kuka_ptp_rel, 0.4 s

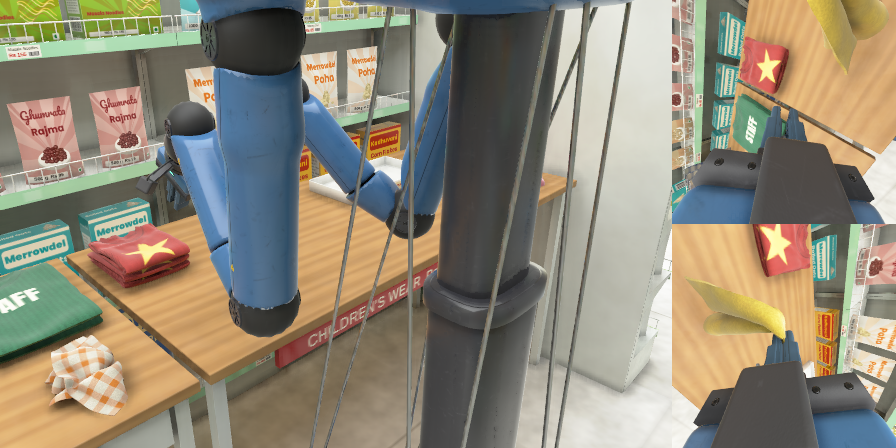R joints -30 8 132 -20 -101 -71, 507 -52 1099, 67 1 -74, 74 1 67, 4. L joints -11 -2 140 1 -98 -74, 478 136 1075, 62 -14 -77, -79 -13 -61, 11. Torso joints 737. Base. Camera -467 606 1454, 67 -63 -40, -69 -72 -1

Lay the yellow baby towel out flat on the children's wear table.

R: GRIP(1.6)
L: PTP_REL {A1 6.94, A2 -4.41, A3 -0.36, A4 13.58, A5 2.13, A6 3.18}
L: GRIP(19.3)
